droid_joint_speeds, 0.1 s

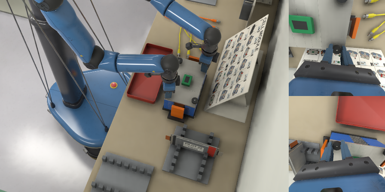R joints -6 13 92 0 -105 -14, 510 -173 124, 0 0 -100, -33 94 0, 27. L joints -21 45 40 0 -85 14, 635 5 124, 0 0 -100, 12 99 0, 28. Torso joints 802. Base. Camera 705 -1034 1677, -16 46 -87, 95 31 -2

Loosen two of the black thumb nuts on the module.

[0.01, -0.01, 0.01, 0.01, 0.01, -2.09, 1.00, 0.00, -0.01, 0.03, 0.00, -0.01, 2.08, 1.00, 0.000, 0.000, 0.000, 0.00]
